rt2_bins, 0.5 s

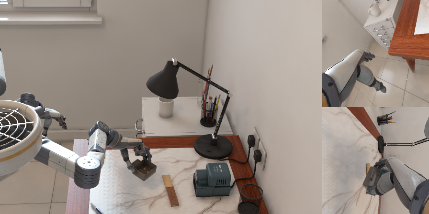R 411 -397 92, 2 -64 -77, 100 5 -1, 69, tips 15 4 124, 24 88 125, 6 89 125, -10 41 57, -22 41 52. L 372 80 40, 0 0 -100, -100 0 0, 96, tips 15 12 123, 21 -106 124, 4 -106 125, -13 -107 122, -28 -104 102. Camera -665 -1366 1252, 66 54 -53, 65 -76 3

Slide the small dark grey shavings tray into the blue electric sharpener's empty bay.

0 150 69 156 129 129 216 111 128 128 128 128 128 128 128 128 128 128 129 127 128 129 127 128 128 128 128 128 128 0 128 128 128 128 128 128 128 128 128 128 128 128 128 128 128
